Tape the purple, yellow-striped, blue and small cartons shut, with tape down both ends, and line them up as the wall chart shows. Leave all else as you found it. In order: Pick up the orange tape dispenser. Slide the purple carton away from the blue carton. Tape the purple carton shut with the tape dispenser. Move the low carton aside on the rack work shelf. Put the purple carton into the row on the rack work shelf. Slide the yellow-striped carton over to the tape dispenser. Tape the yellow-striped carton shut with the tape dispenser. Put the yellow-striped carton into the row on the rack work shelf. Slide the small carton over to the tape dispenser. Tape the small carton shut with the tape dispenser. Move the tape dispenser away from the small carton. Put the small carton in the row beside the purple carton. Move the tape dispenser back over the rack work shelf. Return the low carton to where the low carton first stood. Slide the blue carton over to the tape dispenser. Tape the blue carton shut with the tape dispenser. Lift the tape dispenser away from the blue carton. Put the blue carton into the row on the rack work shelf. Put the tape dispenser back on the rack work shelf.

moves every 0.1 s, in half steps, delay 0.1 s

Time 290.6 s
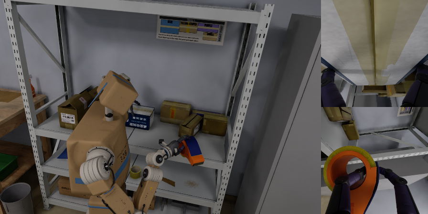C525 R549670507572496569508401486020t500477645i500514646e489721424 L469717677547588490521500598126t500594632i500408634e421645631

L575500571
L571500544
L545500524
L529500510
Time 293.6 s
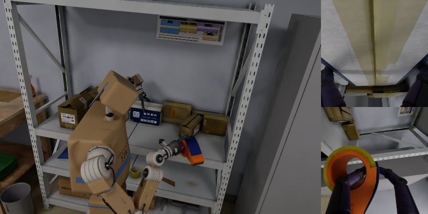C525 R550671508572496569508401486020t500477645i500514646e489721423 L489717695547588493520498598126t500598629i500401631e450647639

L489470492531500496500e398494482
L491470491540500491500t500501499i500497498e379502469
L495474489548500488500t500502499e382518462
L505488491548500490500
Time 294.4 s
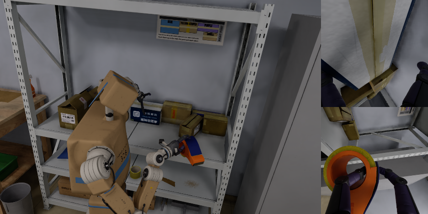C525 R550670508572496569508401486020t500477645i500514646e489721424 L490711696556574537517446583126t500600627i500399630e415651629

L504500529
L500496514
L497490504502500500500
L493466481500500500500
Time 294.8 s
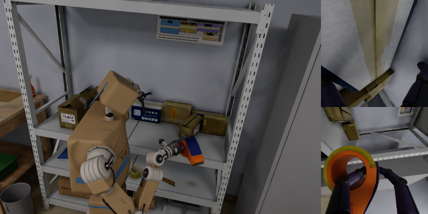C525 R550670507572496569508401486019t500477645i500514646e489721423 L491712701556573538517445582126t500600627i500399629e418652631

L489438460496500501500
L491412462490502503500
L495404475488502502500
L500440488
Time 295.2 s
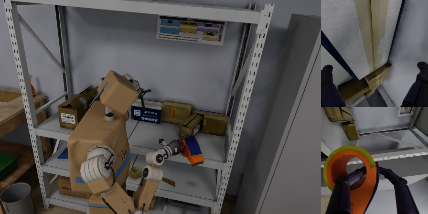C525 R549670508572496569508401486019t500478645i500514646e489721424 L490701696555575536517447583126t500600627i500399629e415646628

hold
hold
L498496498
L506492489498502498500
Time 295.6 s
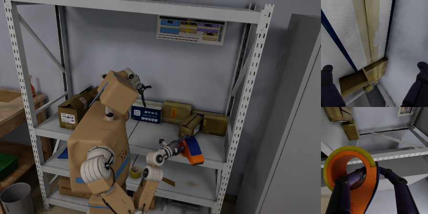C525 R550671508572496569508401486019t500478645i500514646e489721424 L490694695555576534518450585126t500600627i500399629e417642628

L533482454495504491500e496514501
L559474423490506484500
Rt500528487i500463478 L571470411488506482500
L577470408488508482500
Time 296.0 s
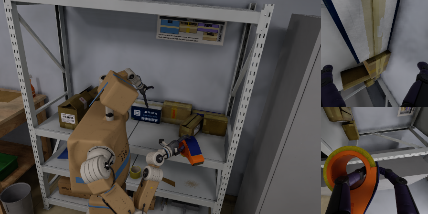C525 R550670508572496569508401486019t500478645i500514646e489721423 L497692687560574529517452586126t500600627i500399629e416644628

L577470408486510482500
L577470410486510482500
L577468408487508480500
L576470405487508480500
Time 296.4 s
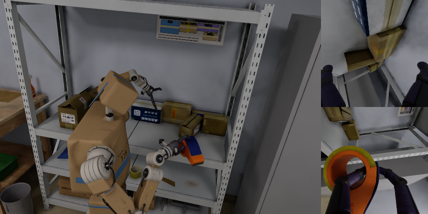C525 R550670508572496569508401486019t500477645i500513646e489721424 L515686668571568520516458589126t500600627i500399629e417647630

L578466404487510480500
L575466407488510482500
L575466407489508480500
L576468405487508480500e556518522
